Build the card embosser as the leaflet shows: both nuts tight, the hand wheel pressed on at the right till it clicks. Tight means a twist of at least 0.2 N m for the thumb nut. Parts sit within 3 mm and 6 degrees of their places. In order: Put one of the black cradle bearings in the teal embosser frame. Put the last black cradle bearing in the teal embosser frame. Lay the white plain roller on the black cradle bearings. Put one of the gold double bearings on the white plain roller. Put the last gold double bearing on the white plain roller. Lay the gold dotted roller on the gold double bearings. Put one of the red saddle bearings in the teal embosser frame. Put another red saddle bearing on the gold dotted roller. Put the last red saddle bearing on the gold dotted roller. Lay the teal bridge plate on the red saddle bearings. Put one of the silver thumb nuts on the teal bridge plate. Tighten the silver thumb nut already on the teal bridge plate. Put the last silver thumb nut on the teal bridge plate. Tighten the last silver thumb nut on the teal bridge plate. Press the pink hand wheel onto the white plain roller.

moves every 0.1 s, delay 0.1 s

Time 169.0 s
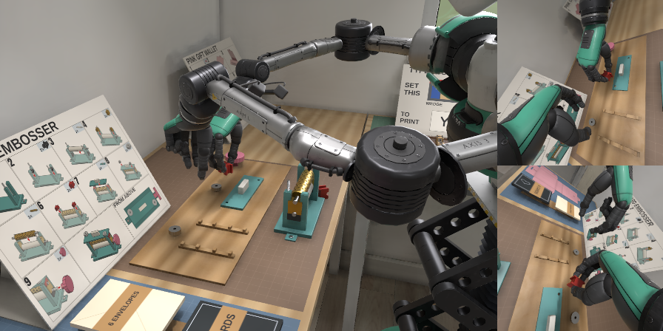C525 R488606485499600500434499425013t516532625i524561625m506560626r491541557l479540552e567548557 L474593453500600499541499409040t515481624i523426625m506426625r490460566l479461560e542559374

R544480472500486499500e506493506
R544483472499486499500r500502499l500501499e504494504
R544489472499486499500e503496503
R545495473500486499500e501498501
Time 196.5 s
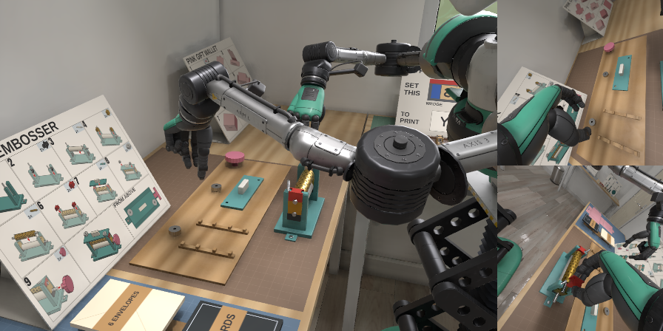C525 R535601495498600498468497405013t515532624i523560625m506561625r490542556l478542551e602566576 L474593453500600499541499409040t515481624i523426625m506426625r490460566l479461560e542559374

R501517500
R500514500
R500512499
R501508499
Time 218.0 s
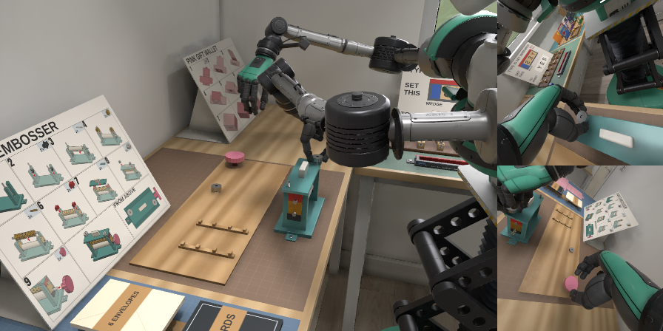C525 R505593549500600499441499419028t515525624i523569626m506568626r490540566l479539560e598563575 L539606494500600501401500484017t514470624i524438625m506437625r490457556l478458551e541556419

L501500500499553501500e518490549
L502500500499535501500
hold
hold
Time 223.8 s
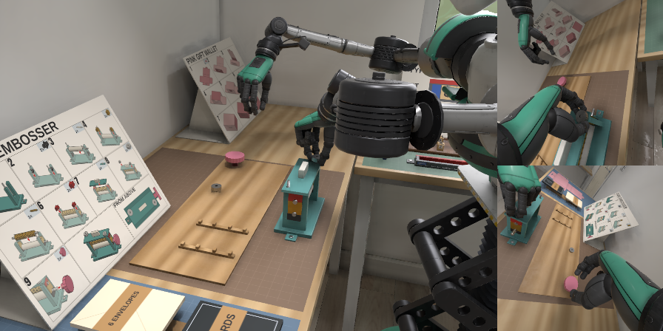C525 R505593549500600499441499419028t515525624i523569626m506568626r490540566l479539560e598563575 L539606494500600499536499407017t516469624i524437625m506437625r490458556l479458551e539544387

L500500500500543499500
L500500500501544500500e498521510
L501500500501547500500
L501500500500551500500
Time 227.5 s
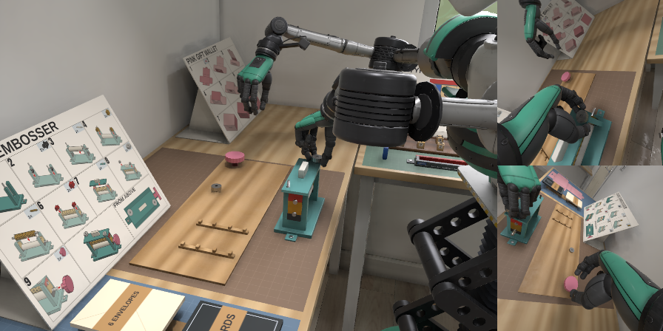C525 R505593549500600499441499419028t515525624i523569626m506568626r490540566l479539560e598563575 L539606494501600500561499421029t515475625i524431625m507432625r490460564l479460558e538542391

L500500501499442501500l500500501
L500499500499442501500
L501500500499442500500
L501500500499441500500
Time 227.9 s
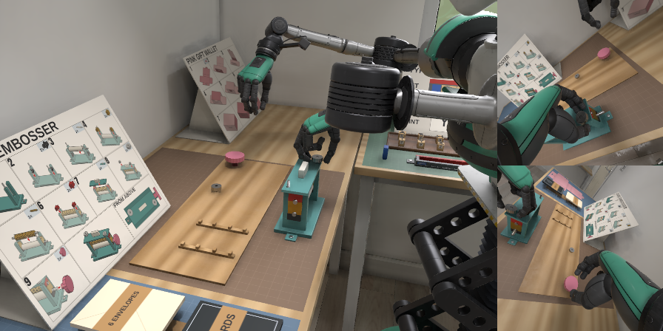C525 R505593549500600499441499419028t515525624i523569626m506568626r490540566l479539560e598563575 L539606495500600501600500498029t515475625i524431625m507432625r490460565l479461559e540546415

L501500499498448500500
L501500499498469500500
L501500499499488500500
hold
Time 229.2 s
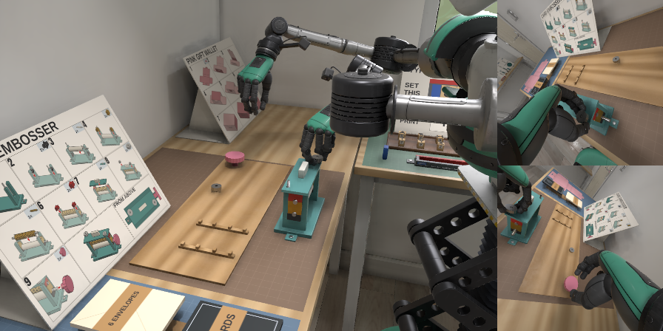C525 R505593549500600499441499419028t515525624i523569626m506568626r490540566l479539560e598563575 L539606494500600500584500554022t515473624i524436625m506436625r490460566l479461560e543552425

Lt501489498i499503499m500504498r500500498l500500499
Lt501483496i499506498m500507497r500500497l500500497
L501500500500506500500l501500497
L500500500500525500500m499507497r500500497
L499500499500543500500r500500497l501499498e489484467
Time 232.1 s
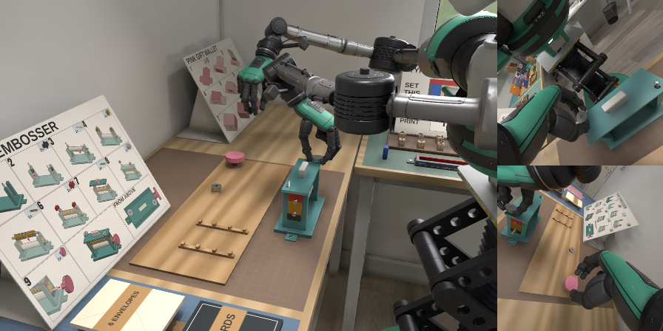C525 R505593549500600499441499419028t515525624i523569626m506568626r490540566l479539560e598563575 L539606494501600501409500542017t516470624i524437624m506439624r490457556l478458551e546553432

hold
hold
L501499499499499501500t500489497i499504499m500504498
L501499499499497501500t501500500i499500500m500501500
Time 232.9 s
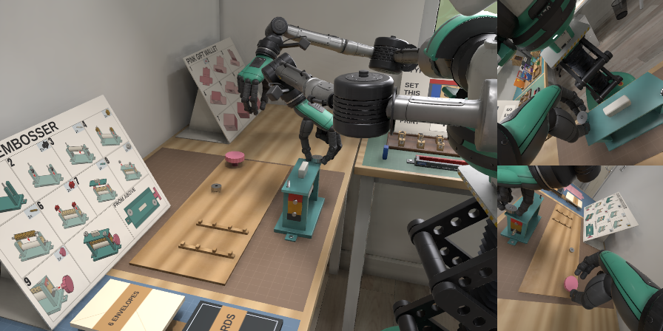C525 R505593549500600499441499419028t515525624i523569626m506568626r490540566l479539560e598563575 L540606494500600500402500520023t515474625i524435625m506436625r490457556l478458551e544554426

L499500498500444500500t501501499i500499500m500497500
L500500498500442500500t501501499e487502440
L500500499501441500500i500499500m500497500r500501502l500501502
L500499500500441500500t500501500r500500503l500502504e496492444
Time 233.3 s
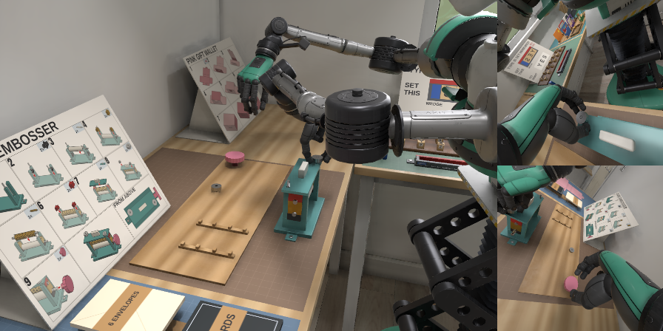C525 R505593549500600499441499419028t515525624i523569626m506568626r490540566l479539560e598563575 L540606494499600499411499454026t516475624i524434625m506434625r490457556l478458551e539556410

L500499500501441500500r500501503l500501503
L500499500501443500500t499500501i500499501r500502507l501501505e502468460
L501499499502450500500i500499501r500502506l500500503
L501499499501457500500l500500503e504458488
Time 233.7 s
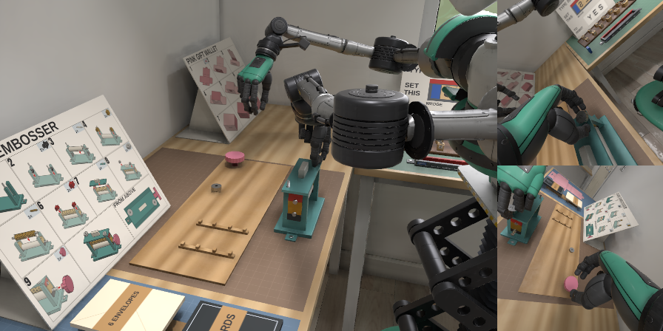C525 R505593549500600499441499419028t515525624i523569626m506568626r490540566l479539560e598562575 L539606494500600499478499402029t515475625i524432625m506432625r490460563l479460556e538545389

L501500500501460500500i500499500r500500502l500500502
L500500500500460501500r500500502l501501503e502484501
L501500500500460500500e498513500
L500499500500457500500e496522507
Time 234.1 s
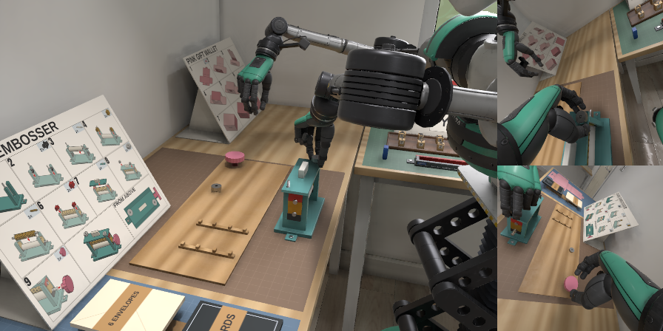C525 R505593549500600499441499419028t515525624i523569626m506568626r490540566l479539560e598563575 L540606494501600499532499405029t515475625i524431625m506432625r490460566l479461559e539539388

L499500499500450501500
L499499500500445501500
L500500501500442501500e499502546
L500499501499441501500
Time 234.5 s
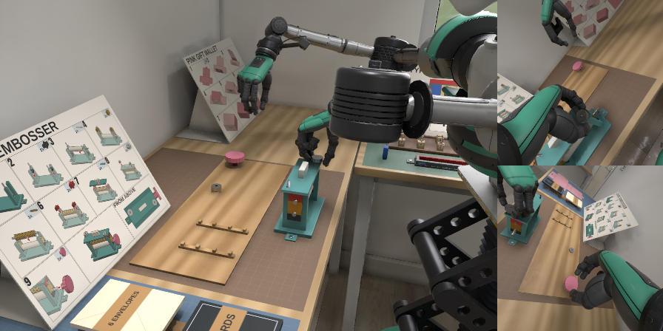C525 R505593549500600499441499419028t515525624i523569626m506568626r490540566l479539560e598563575 L539606494502600501587499451029t515475625i524431625m506432625r490460566l479461560e538543399

L500499500499441501500
L501500500499442500500
L500500500499442500500
L501500500498449500500
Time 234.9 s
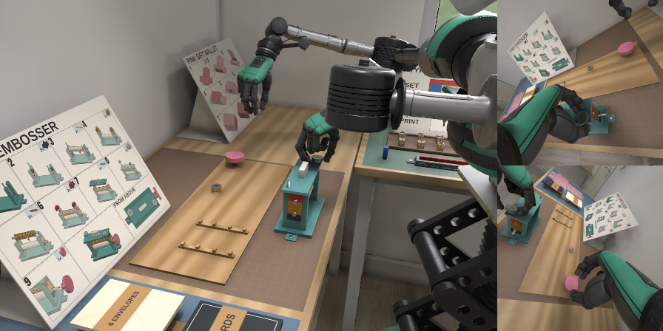C525 R505593549500600499441499419028t515525624i523569626m506568626r490540566l479539560e598563575 L539606494501600502598499519029t515475625i524431625m506432625r490460566l479461560e540546414

L502500500498468500500
hold
hold
L500500499
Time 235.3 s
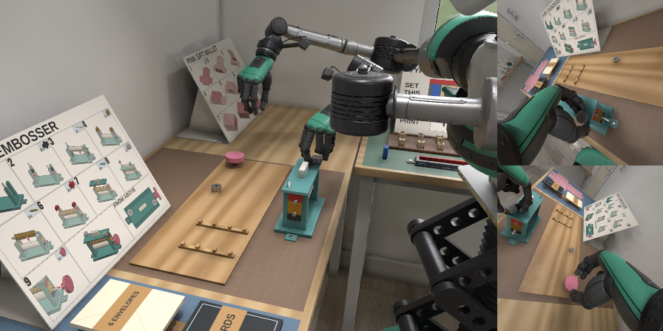C525 R505593549500600499441499419028t515525624i523569626m506568626r490540566l479539560e598563575 L539606494500600501584500554029t515475625i524431625m506432625r490460566l479461560e543552425

Lt500498500i500501500
Lt500494500i500505500m500504501
hold
Lt500495500i500505500m500505500
Lt500497499i500501500m500501499
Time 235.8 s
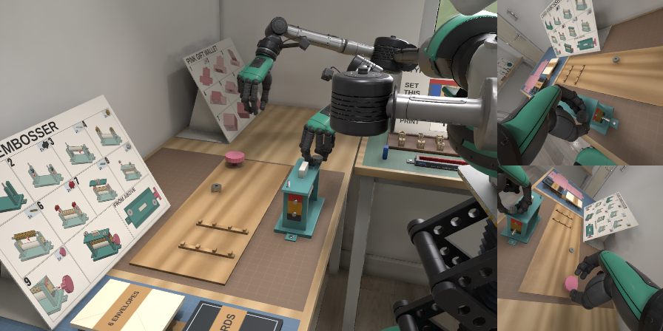C525 R505593549500600499441499419028t515525624i523569626m506568626r490540566l479539560e598563575 L539606494500600500584500554022t515472625i524435625m506434626r490460566l479461560e543552425

Lt501489497i499504499m500504498r500500498l500500499
Lt502481494i498508498m500507497r500500497l500500497
Lt502478492i498510496m500509496
Lm500508497r500500497
L500499499500515500500t502478493i499511497m500509497r500500497l501499498
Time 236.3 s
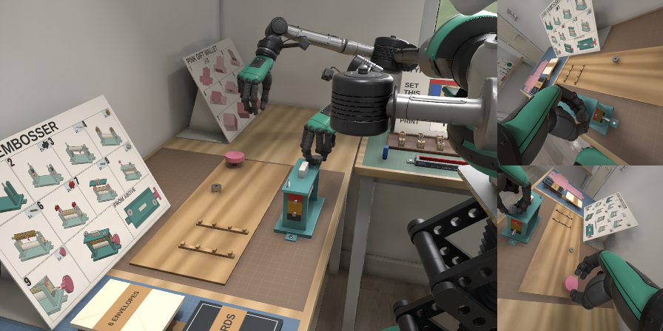C525 R505593549500600499441499419028t515525624i523569626m506568626r490540566l479539560e598563575 L539606494500600500584500554018t515469624i524436625m506437624r490460563l479461557e543552425

L499499499500535500500t502479493l501499498e491486474
L499499499500550500500r500500497l501499498
L500499499500554500500r500500497l500500498
L500499500500555500500e491488451
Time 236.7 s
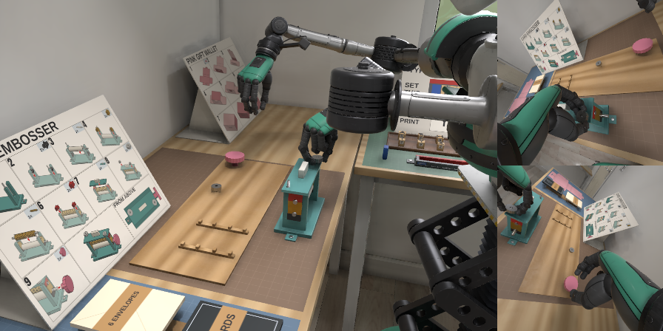C525 R505593549500600499441499419028t515525624i523569626m506568626r490540566l479539560e598562575 L539606494500600500598500517017t515469624i524437625m506437625r490460561l479460555e540548417

L499500500501555500500r500499497l500500498
L499500500501555499500e498495451
L500500500500554499500
L500500501500553500500i498509497m500508497r499499499l500499499
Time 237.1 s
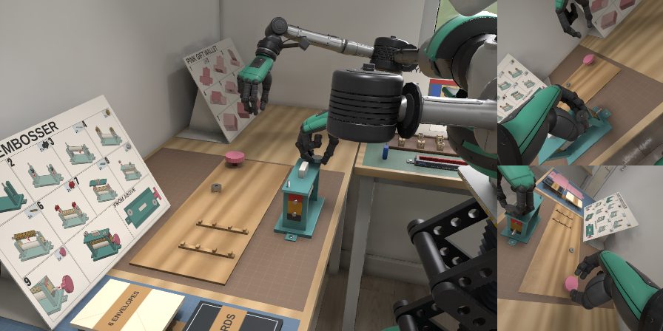C525 R505593549500600499441499419028t515525624i523569626m506568626r490540566l479539560e598563575 L539606494500600500583499445017t515469624i524437625m506437625r490459557l479460553e538544398

L500500501501550499500e503495473
L500499500501547499500
L500499500501544499500i498510497r500498499l500499499
L500499501501543500500
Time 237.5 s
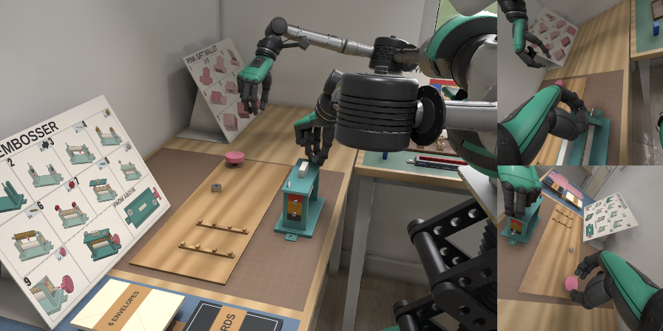C525 R505593549500600499441499419028t515525624i523569626m506568626r490540566l479539560e598563575 L540606494500600499528499404014t515467624i524438625m506438625r490458557l479459552e539543387

L500499501501544500500e498517508
L500499501501546500500t501482494
L501499501500549499500e498522526
L501499501500552499500
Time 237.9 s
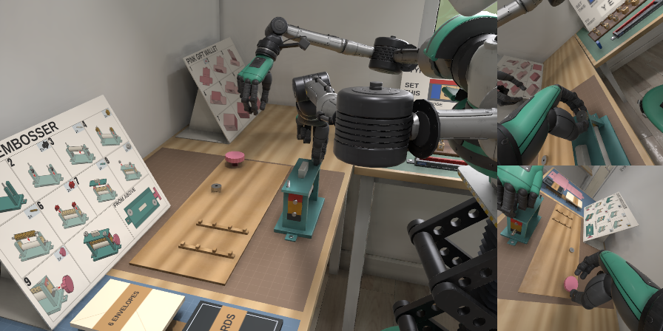C525 R505593549500600499441499419028t515525624i523569626m506568626r490540566l479539560e598563575 L539606494499600499469499405014t516467624i524438625m506438625r490457556l478458551e538549389

L501499501500554500500t500483494
L502499501500555500500t500484495i499508497m500506498e503507552
L502499500499555500500
L502499500499555500500
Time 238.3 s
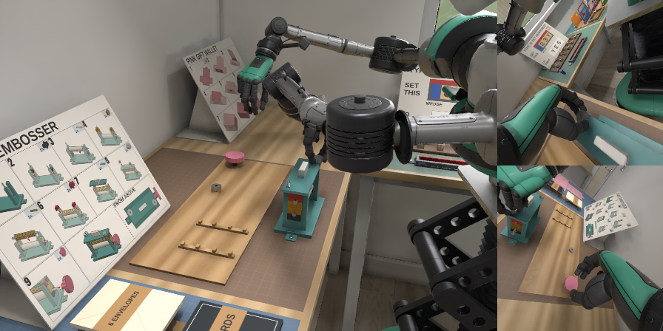C525 R505593549500600499441499419028t515525624i523569626m506568626r490540566l479539560e598563575 L539606494500600501414500450014t516468624i524438625m506438625r490457556l478458551e538556405

L502499500499555500500t500485495i499507498m499505498e515494557
L502499500499556501500
L502499500498544501500
L502499500498524500500
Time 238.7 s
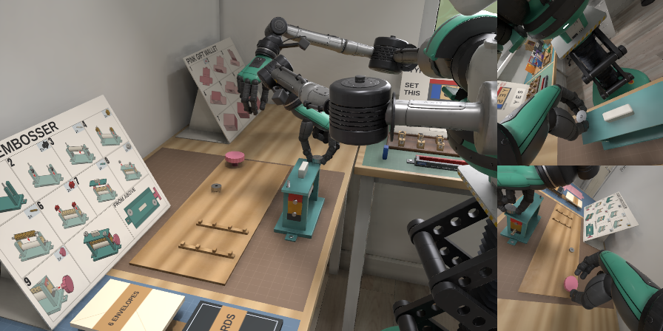C525 R505593549500600499441499419028t515525624i523569626m506568626r490540566l479539560e598563575 L539606494500600501405500531015t515468624i524438625m506438625r490457556l478458551e545554430

hold
Lt499485496
hold
L502499499499500501500t499489497i499505499m500503499
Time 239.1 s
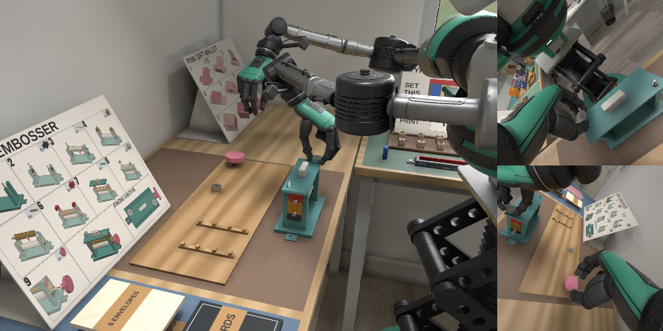C525 R505593549500600499441499419028t515525624i523569626m506568626r490540566l479539560e598563575 L539606494501600501409500542015t515468624i524438625m505439625r490457556l478458551e546553432

L502499499499499501500t500496499i500502500m500501500
L502500499499497501500t501502500i500498501m500498501
L501500499499492500500t501502500i500497500m500497500
L501500499499484500500t500502500i500497500m500497500e494500487
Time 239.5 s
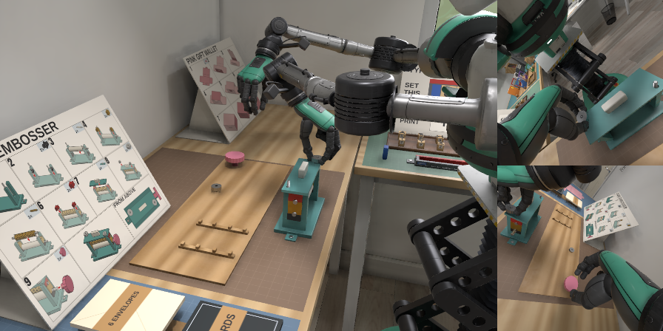C525 R505593549500600499441499419028t515525624i523569626m506568626r490540566l479539560e598563575 L539606494500600500408500540016t515469625i524438625m505439625r490457556l478458551e546554431

L500500499500468500500t500502500i500496500m500497500
L500500499500453501500t501505499i500495500m500495500r500501502l500501502
L499500498500444500500r500501505l500502505e484506444
L500500498500441500500t501505500m501496500r500501505l501503505
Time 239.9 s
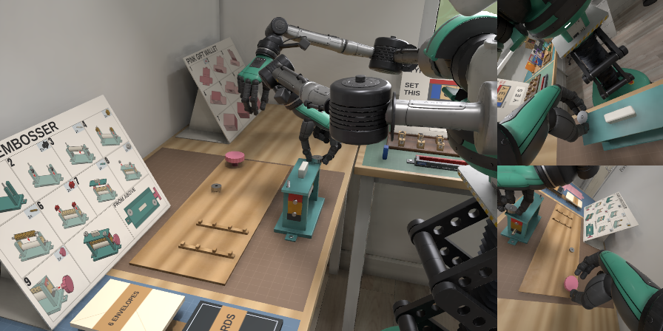C525 R505593549500600499441499419028t515525624i523569626m506568626r490540566l479539560e598563575 L540606494499600500400499492024t515473624i524433625m506434625r490457557l478458552e540555416

L500499498500441500500r500501505l500502506e492498440
L501499499501442500500t500501500r500501505l500501504
L500499500501442500500t500499500r500501504l500500503e499484450
L500499500501443500500r500501503e501469461
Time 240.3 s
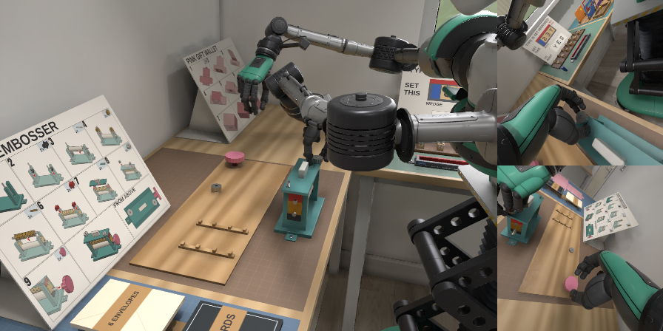C525 R505593549500600499441499419028t515525624i523569626m506568626r490540566l479539560e598562575 L539606494499600499429498429030t515477624i524432625m506431625r490459563l479461558e538554399

L500499500501449499500r500501502e503459475
L501499500502456500500
L501499499501460500500
L501500499500461500500e502486499
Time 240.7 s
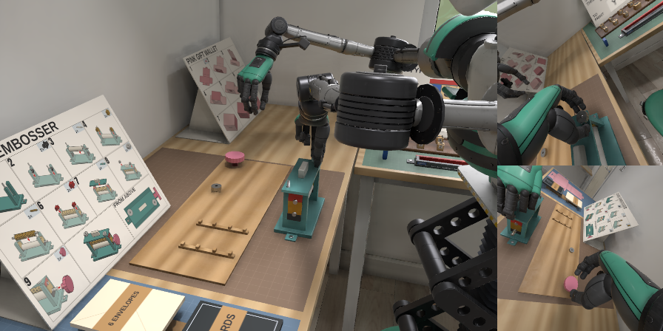C525 R505593549500600499441499419028t515525624i523569626m506568626r490540566l479539560e598563575 L540606494500600500499500400029t515475624i524432625m506431625r490460566l479461559e539537388

L501500500500460500500e498513501
L500500500500456500500e496523508
L499499500500450501500
L500499501500445501500
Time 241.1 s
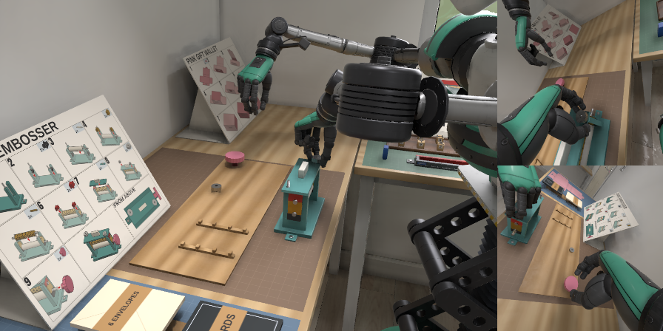C525 R505593549500600499441499419028t515525624i523569626m506568626r490540566l479539560e598563575 L539606494501600500554499416029t515475624i524432625m507431625r490460566l479461559e538542391

L501499501500442501500e499502547
L500500501499441501500
L499500501499442501500
L500500500499442500500
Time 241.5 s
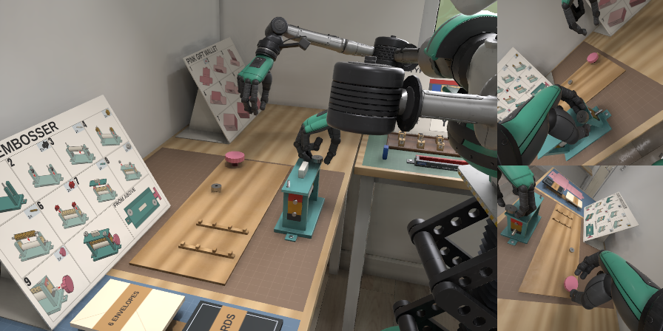C525 R505593549500600499441499419028t515525624i523569626m506568626r490540566l479539560e598562575 L539606494501600501595500470029t515475624i524432625m507431625r490460566l479461559e538543404

L501500500499442500500
L502500499498448500500
L502500499498468500500
L501500499
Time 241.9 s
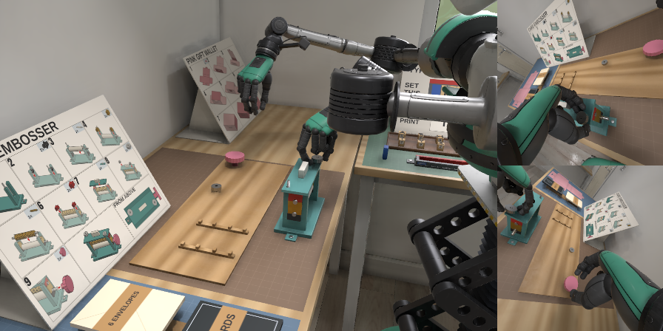C525 R505593549500600499441499419028t515525624i523569626m506568626r490540566l479539560e598563575 L539606494500600502589500545029t515475624i524432625m507431625r490460566l479461559e542551423

hold
hold
hold
hold
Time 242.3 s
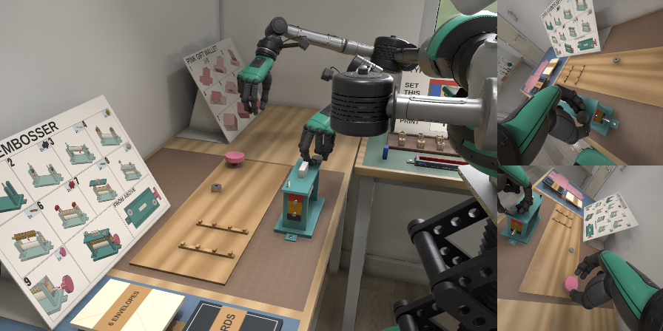C525 R505593549500600499441499419028t515525624i523569626m506568626r490540566l479539560e598563575 L539606494500600500584500554029t515475624i524432625m507431625r490460566l479461559e543552425

Lt500497500i500504500m500503500
Lt500496500i500505500m500504500
Lm500504500
Lt500496500i500504500m500504500
Lt500499500i499501500m499500500
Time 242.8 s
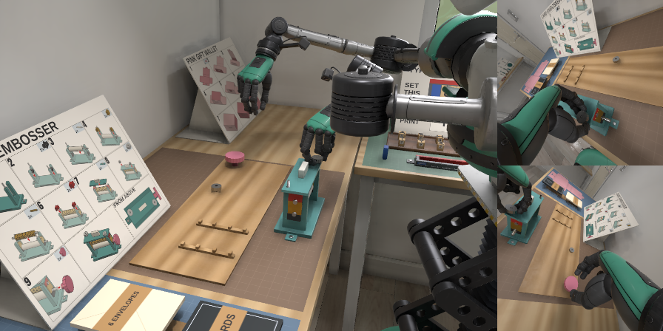C525 R505593549500600499441499419028t515525624i523569626m506568626r490540566l479539560e598563575 L539606494500600500584500554022t515472624i524436625m506435625r490460566l479461559e543552425

Lt500492498i499504499m500503499r500500498l500500499
Lt501485496i498507498m500505498r500500497l500500497
Lt501483494i499509497m500507497
L500500500500506500500t501482494i499510497m499508497r500500497
L500500500500525499500t501482494i499511497r500500497l501499498e493489482
L500500499500543499500m500508497l501499498
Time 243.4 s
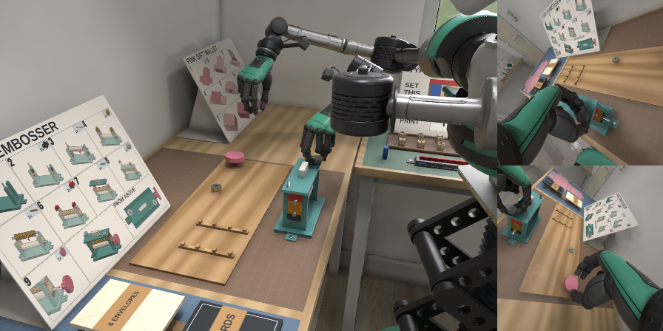C525 R505593549500600499441499419028t515525624i523569626m506568626r490540566l479539560e598563575 L539606494500600500586500552018t515470624i524437625m506437624r490460563l479461556e543552425

L500500499500552500500t502481494r500500497l501499498
L500500500501554500500t502480494m500508497l500500498e490487453
L500500500501555500500i498510497r500499497l500500498
L500500500500555500500l500500498e496493450
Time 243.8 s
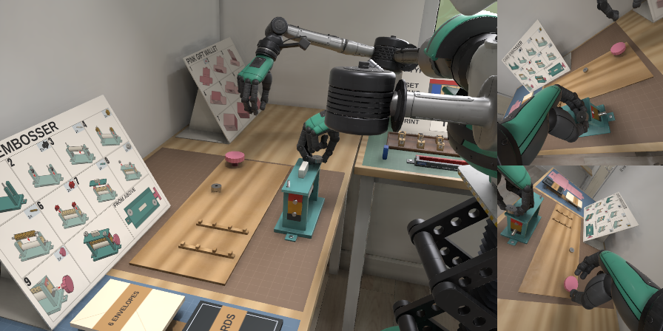C525 R505593549500600499441499419028t515525624i523569626m506568626r490540566l479539560e598563575 L539606494500600500599500489014t515468623i524439625m506439624r490460560l480460554e539546410

L500500499500554500500
L500500499500553499500t501483494i498509497m500507498r500499498e502498458
L499500499501551499500i498509497l500499499
L499500500501549499500t500485495r500499499e503493479
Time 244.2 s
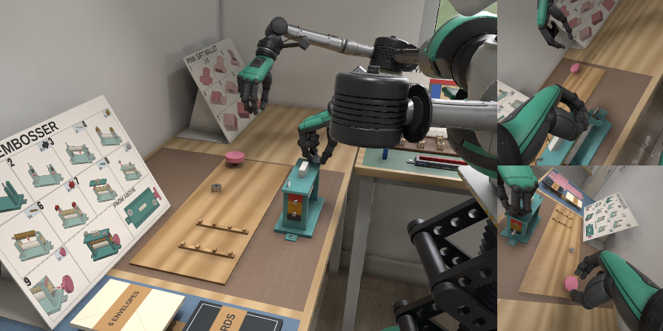C525 R505593549500600499441499419028t515525624i523569626m506568626r490540566l479539560e598563575 L540606494500600499558499418010t517465623i524441625m505440624r490459557l479460552e538544389

L499499500501545499500t499487496i499508498r500498499
L499499500501543499500t498489497i499506498m500505498l499499499
L499499500501543499500t498493498i499504499m501503499
L500500500500544500500t498495499i499502499m501501500e498521511
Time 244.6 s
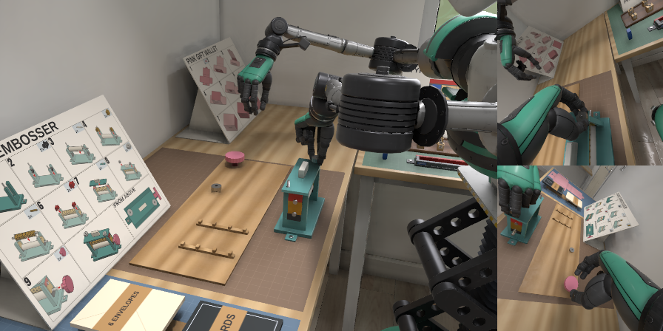C525 R505593549500600499441499419028t515525624i523569626m506568626r490540566l479539560e598563575 L540606494500600499499499400010t516466624i524442625m505440624r490457556l479458551e538546387

L500500500500546500500t498497499i499501499
L500500500500550499500t497499500m500501500r500501502l500501501
L500500500500553498500t498500500i500501500m500501500r500502503l500501503e499519541
L500500501499555499500r500502504
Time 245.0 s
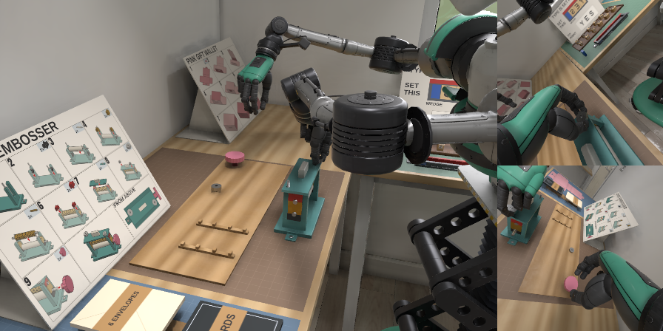C525 R505593549500600499441499419028t515525624i523569626m506568626r490540566l479539560e598563575 L540606494499600500438499421013t515467624i524441625m506439625r490457556l478459551e538555397

L500500501499555499500t498498499
L501500501499555499500t498499499m500501499l501501502e509500557
L501500501499555499500t498500500r500500501
L501500501499555500500i499500500r500500502l501501502
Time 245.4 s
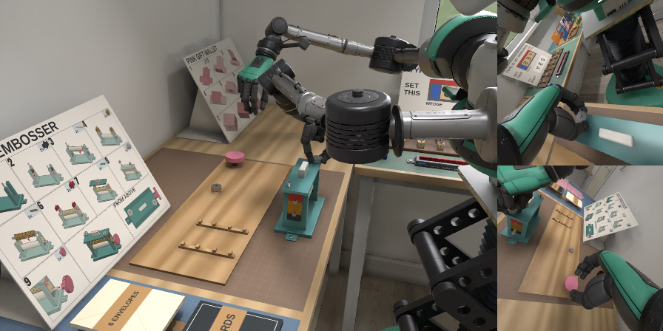C525 R505593549500600499441499419028t515525624i523569626m506568626r490540566l479539560e598563575 L539606494500600501401500485013t515468624i524441625m506439625r490459560l479460554e541555419

L501499501499551500500t499496499i499502499m500502499l500500501e519491548
L502499501499534500500t499493498i499504499m500503499r500500499l500499499
Lr500500497l500500498
Lt498493498m500503499l500500498
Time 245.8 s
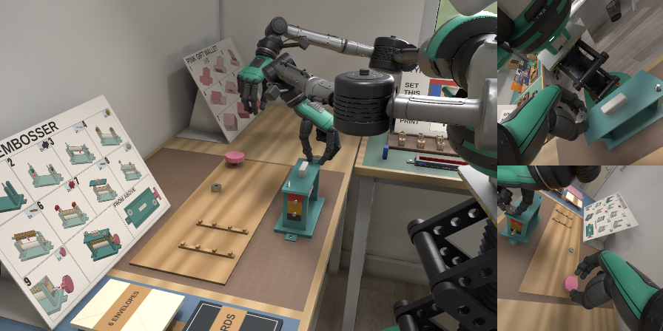C525 R505593549500600499441499419028t515525624i523569626m506568626r490540566l479539560e598563575 L539606494500600501409500542013t516468624i524441625m506439624r490459560l479460555e546553431

Lr500499497l500500498
Lt497495499
Lt499497500i500501500m500501500r500500499
L501499500499499500500t500499500i500499500m500499500r500501501l500500501
L501499500500494500500t500501500
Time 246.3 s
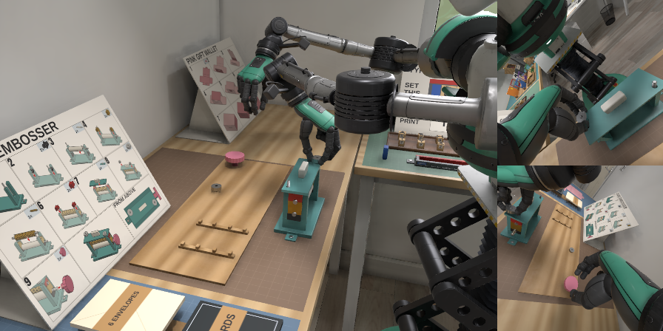C525 R505593549500600499441499419028t515525624i523569626m506568626r490540566l479539560e598563575 L539606494500600500409500542013t516468624i524440626m506439625r490458557l479460552e546553432

L501500500500488500500t500502500i500498500m500498500
L501500500500476500500i500498500m500498500
L500500500500460500500t500503500i500497500m500497500e486505466
L499500499500447500500t499506499i500492499m500495500r500500502l500500502
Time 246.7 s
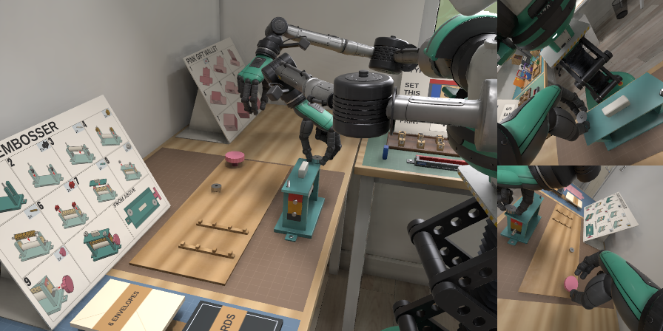C525 R505593549500600499441499419028t515525624i523569626m506568626r490540566l479539560e598563575 L539606494499600500404499527017t517470625i524438626m506438625r490459558l479460553e544554428

L499500499500442500500t499507499i499492499m500495500r500500504e485504442
L500499499501442499500t499507500r500501503l500501502
L501499499501442499500i500499500r500501505l500501504e494496442
L501499499501442500500t499499501r500501504l500501504
